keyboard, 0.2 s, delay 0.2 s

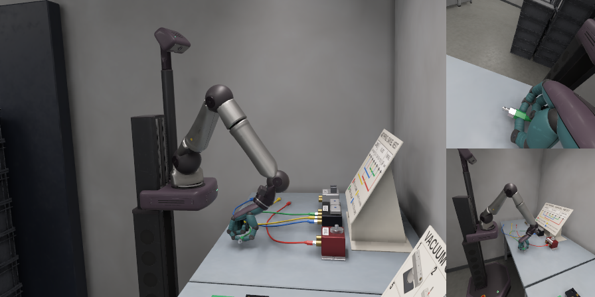R 38 490 1309, -10 95 -29, -94 1 34, 1, tips 18 34 106, 19 57 107, 7 43 67, -9 40 59, -21 39 54. Base. Camera 510, -1 13 99, 100 5 0

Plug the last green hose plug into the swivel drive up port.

> d21 r7 s3 q10 j1 x1 middle 0 0 -1 little 0 0 -1
